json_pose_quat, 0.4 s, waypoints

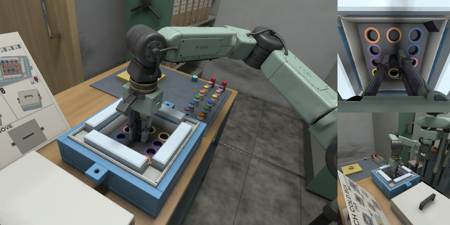R 710 98 875, 0 0 -100, 100 0 0, 17. Base. Camera 488 452 1260, 31 -75 -58, -87 -47 13
{"arm": {"position": [0.710, 0.098, 0.875], "rotation": [0.001, 0.709, 0.706, 0.002], "gripper": 0.017}, "base": [0.000, 0.000, 0.000]}

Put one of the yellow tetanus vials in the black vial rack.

{"arm": {"gripper": 0.030}}
